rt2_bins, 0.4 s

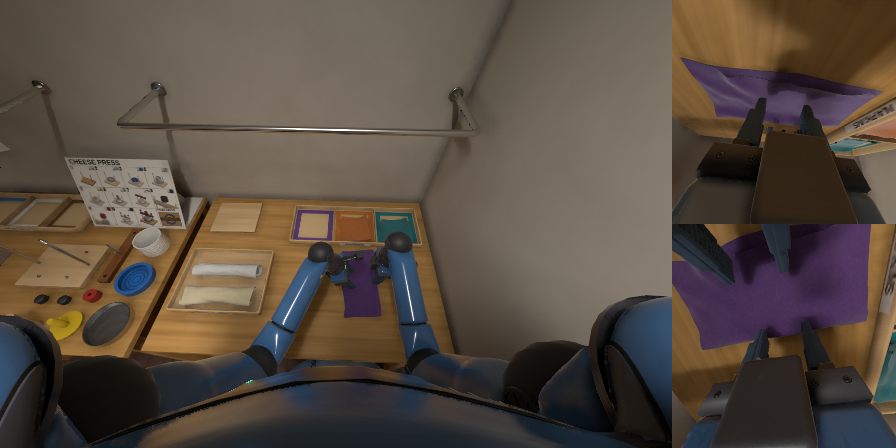R 448 -160 41, 1 16 -99, 100 -3 1, 48. L 434 -67 44, 3 -45 -90, 100 -2 4, 49. Base. Camera 104 -3 832, 59 -2 -80, -3 -100 0

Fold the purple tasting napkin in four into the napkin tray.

0 123 127 125 131 130 137 111 131 126 126 129 133 137 121 128 128 128
